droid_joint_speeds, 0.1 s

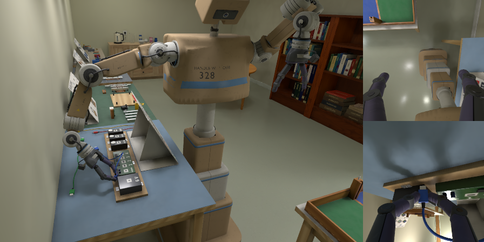R joints 19 81 -95 64 14 55 -49, 197 -523 46, 31 62 -72, -90 44 0, 11, tips 0 -13 146, 0 15 146. L joints 137 11 -111 86 -84 46 -111, 380 152 450, 0 0 -100, 0 -100 0, 126, tips 0 75 146, 0 -74 147. Torso joints 629. Base. Camera 1049 -574 705, -84 34 -43, 36 93 4

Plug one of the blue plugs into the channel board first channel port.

[-0.04, 0.00, 0.02, -0.03, 0.04, 0.02, 0.02, 1.00, 0.000, 0.030, -0.007, 0.000, -0.036, -0.014, 0.00, 0.00, 0.00, 0.00, 0.00, 0.00, 0.00, 0.00, 0.000, 0.000, 0.000, 0.000, 0.000, 0.000, 0.000, 0.000, 0.000, 0.00]
